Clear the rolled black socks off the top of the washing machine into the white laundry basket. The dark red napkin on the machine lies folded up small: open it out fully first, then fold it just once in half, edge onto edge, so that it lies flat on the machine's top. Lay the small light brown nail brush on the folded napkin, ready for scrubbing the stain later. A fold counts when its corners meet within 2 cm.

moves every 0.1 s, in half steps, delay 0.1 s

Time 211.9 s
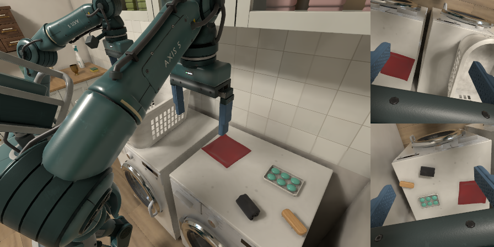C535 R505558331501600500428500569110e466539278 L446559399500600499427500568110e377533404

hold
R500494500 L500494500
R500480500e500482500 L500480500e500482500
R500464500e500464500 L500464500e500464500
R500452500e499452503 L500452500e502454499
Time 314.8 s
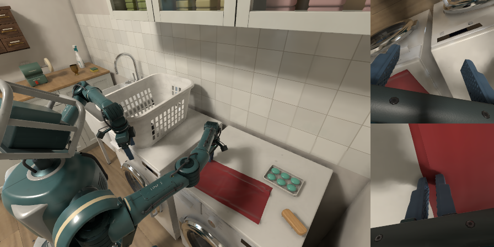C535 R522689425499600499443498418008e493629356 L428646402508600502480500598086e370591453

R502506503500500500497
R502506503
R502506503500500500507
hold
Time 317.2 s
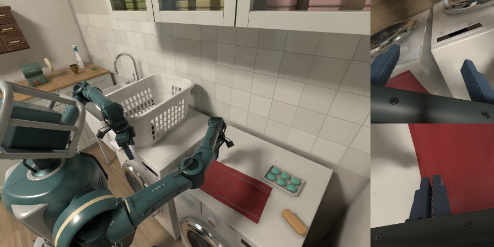C535 R529679418504600496443499418004e497625351 L428646402508600502480500598086e370591453

R572500420489496481500e534486443
R574500416488498479500e531488445
R575500418487498480500e523492448
R575500418485496478500e521494452
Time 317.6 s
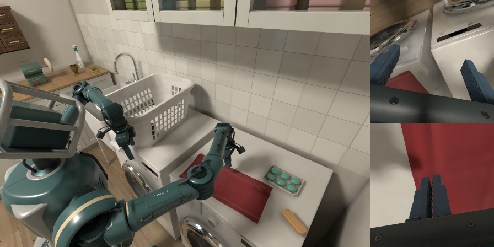C535 R544679401518598488445500417004e504622340 L428646402508600502480500598086e370591453

R577498417488496479500e520492448
R575500418488496479500
R573500419488498479500
R568506423488498482500
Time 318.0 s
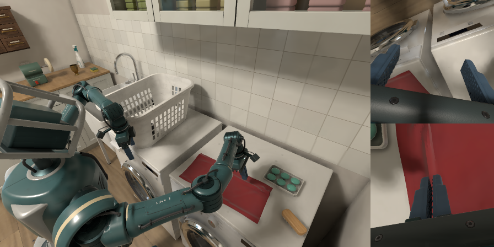C535 R560679384533592480447500415004e508621329 L428646402508600502480500598086e370591453

R565508428490498482500
R557512438493498486500
R547512449495498489500
R533510463496498493500
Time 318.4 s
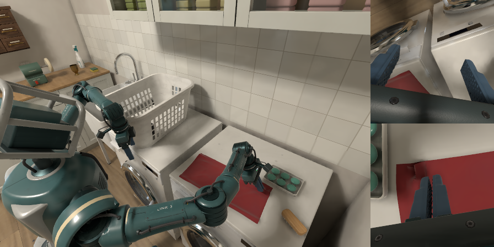C535 R573681370543587475448501414004e510622321 L428646402508600502480500598086e370591453

R522506475497498495500
R509502489
hold
hold
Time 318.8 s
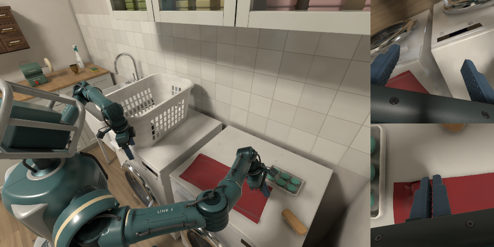C535 R576682365546585474449501414004e511623318 L428646402508600502480500598086e370591453

R500510500e499496506
R499518498
R499522498
R498522497
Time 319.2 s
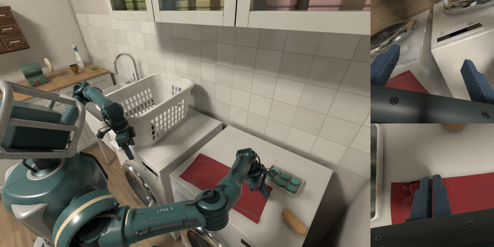C535 R576684365546585474449501414004e511623318 L428646402508600502480500598086e370591453

R499514498
hold
R500500500
R500500500
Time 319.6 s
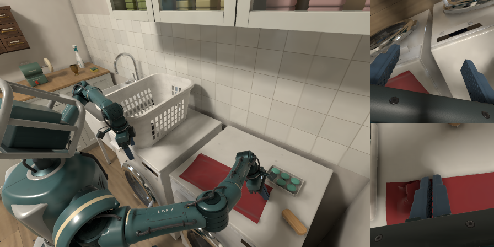C535 R576687365546585474449501414004e511624318 L428646402508600502480500598086e370591453

hold
R500502500
R500506500
R500508500
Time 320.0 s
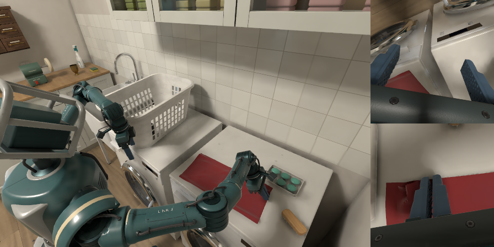C535 R576687365546585474449501414004e511624318 L428646402508600502480500598086e370591453

R500508500
R500506500
R500500500
hold
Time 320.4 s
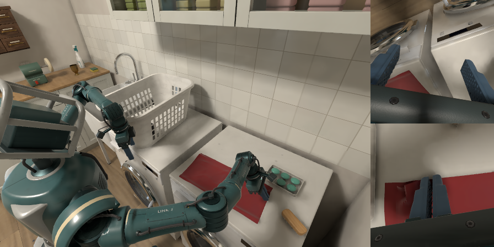C535 R576688365546585474449501414004e511625318 L428646402508600502480500598086e370591453

hold
hold
hold
hold
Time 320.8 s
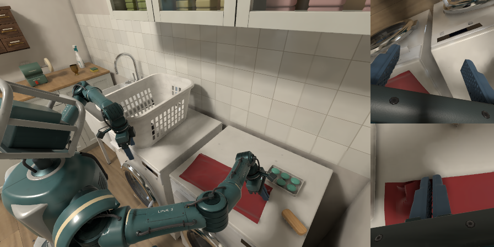C535 R576688365546585474449501414004e511625318 L428646402508600502480500598086e370591453

R500502500
R500504500
hold
hold
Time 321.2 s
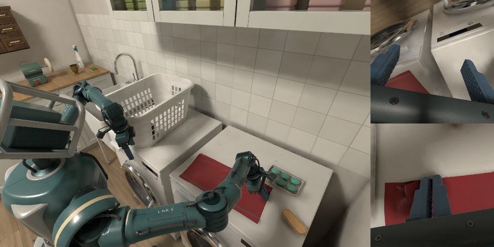C535 R576688365546585474449501414004e511625318 L428646402508600502480500598086e370591453

R502504503500500500506
R503504505500500500513
R504504507
R504506507500500500507
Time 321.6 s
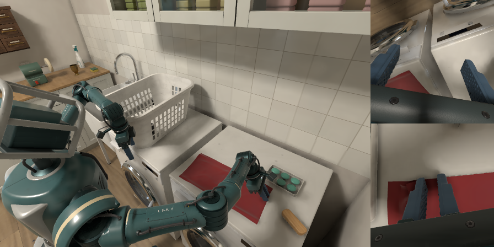C535 R577688365546585474449501414017e510625319 L428646402508600502480500598086e370591453

R504506507
R503506505499500503507
R503506508
R503506508500500500506
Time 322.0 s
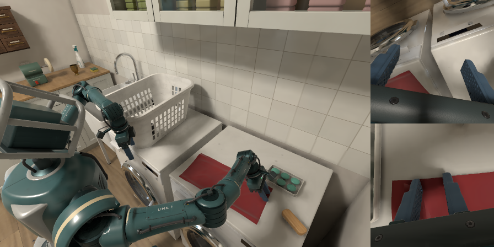C535 R578688367546585473449500414030e510625321 L428646402508600502480500598086e370591453

R504506507
R503506505
R503506505
hold
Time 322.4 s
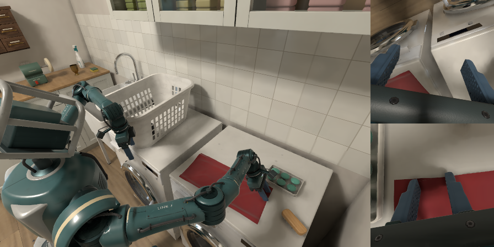C535 R578688368546585473449501414036e510626323 L428646402508600502480500598086e370591453

hold
hold
R502506503500500500507
R504506507500500500513
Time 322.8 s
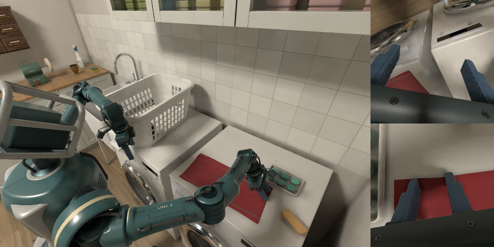C535 R578688368546585473449501414036e510626324 L428646402508600502480500598086e370591453

R506506508
R504506507501500502510
R504506507
R503506505500500500507
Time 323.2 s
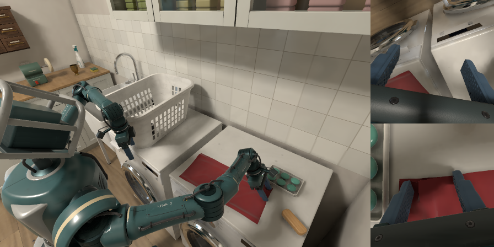C535 R579688370546585473449501414056e509627326 L428646402508600502480500598086e370591453

R504506507
R503506505
R503506505500500500497
hold
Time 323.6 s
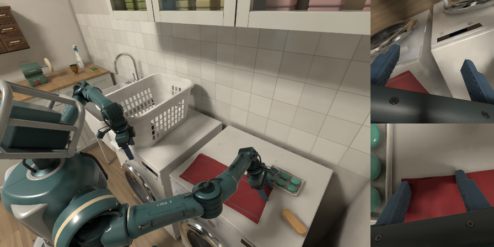C535 R580688371546585473449500414062e508627328 L428646402508600502480500598086e370591453

hold
hold
hold
hold
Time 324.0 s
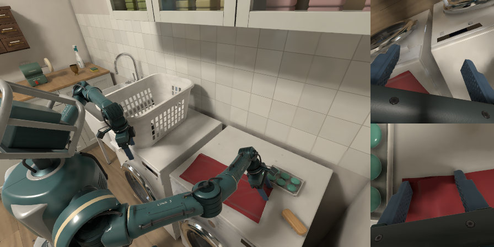C535 R580688371546585473449500414060e508627329 L428646402508600502480500598086e370591453

R500500500503498501503
R500492500
R502476496
R503460493500502500500
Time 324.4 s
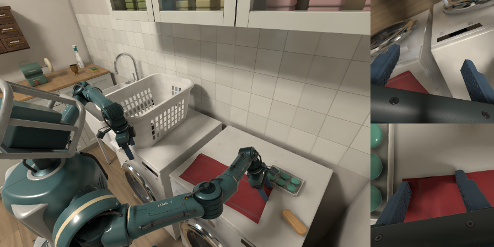C535 R580687371546585474449501414063e509627328 L429646402508600502480500598086e370591453

R504448485503504501500
R505446475506506501500
R508452466509512503500
R509464460515518504504
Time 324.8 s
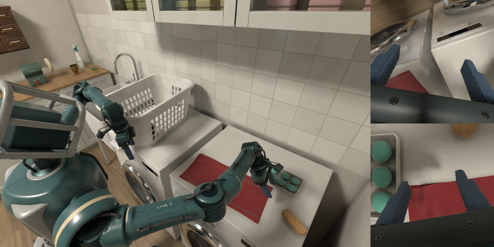C535 R581676367544586475446503416063e510622323 L428646402508600502480500598086e370591453

R511476456519522507500
R513484451522524507500
R515488451523526506500
R514488452523526506504e504494459
